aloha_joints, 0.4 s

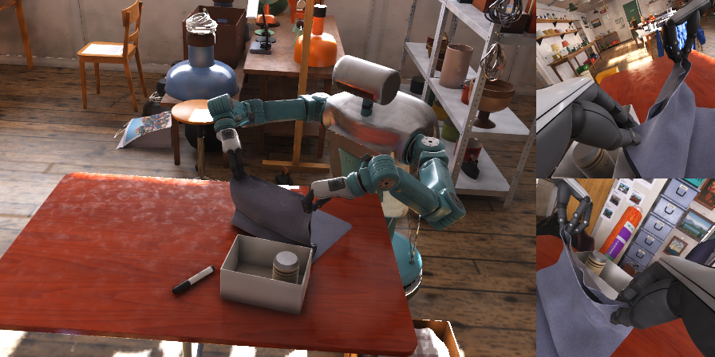R joints 118 17 -58 55 98 -67 -12, 748 -34 932, 1 39 -92, 62 72 31, 0, tips 15 38 126, 22 53 126, 4 53 128. L joints 108 44 -45 78 94 -75 7, 704 212 932, 0 -45 -90, -85 47 -24, 0, tips 15 -38 126, 21 -53 126, 4 -52 126. Torso joints 33. Camera 1559 921 1684, -59 -61 -52, -74 67 5
[1.887, 0.769, -0.787, 1.366, 1.646, -1.315, 0.129, 0.00, 0.015, -0.038, 0.126, 0.021, -0.053, 0.126, 0.004, -0.052, 0.126, 2.063, 0.304, -1.005, 0.953, 1.709, -1.177, -0.205, 0.00, 0.015, 0.038, 0.126, 0.022, 0.053, 0.126, 0.004, 0.053, 0.128, 0.033]

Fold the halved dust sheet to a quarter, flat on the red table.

[1.807, 0.920, -0.801, 1.708, 1.640, -1.274, 0.231, 0.00, 0.017, -0.058, 0.119, 0.020, -0.039, 0.121, 0.005, -0.046, 0.123, 1.970, 0.515, -1.040, 1.400, 1.685, -1.112, -0.054, 0.00, 0.017, 0.058, 0.119, 0.020, 0.042, 0.121, 0.005, 0.043, 0.123, 0.034]
